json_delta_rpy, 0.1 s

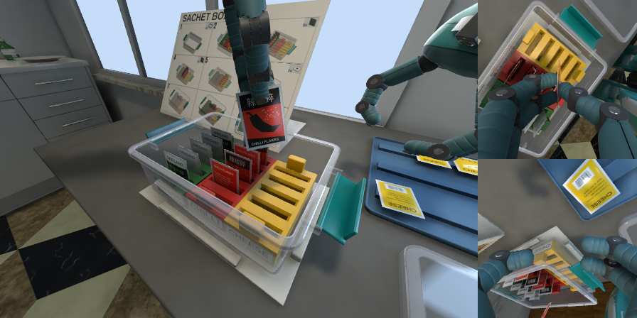R 440 -114 99, -6 36 -93, -82 -55 -17, 46, tips 0 -32 129, 12 31 131, -12 31 131. L 382 53 166, -18 -26 -95, -94 -23 24, 0, tips 0 9 145, 12 -7 146, -12 -6 146. Base. Head 15 35. Camera 193 23 209, 79 21 -58, 26 -97 0

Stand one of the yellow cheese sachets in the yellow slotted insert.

{"right": {"position": {"x": -0.7, "y": -5.8, "z": -6.8}, "rotation": {"roll": -2.7, "pitch": -1.3, "yaw": 5.2}}, "left": {"position": {"x": -8.0, "y": 8.2, "z": -0.3}, "rotation": {"roll": 2.2, "pitch": -3.7, "yaw": -6.2}}}
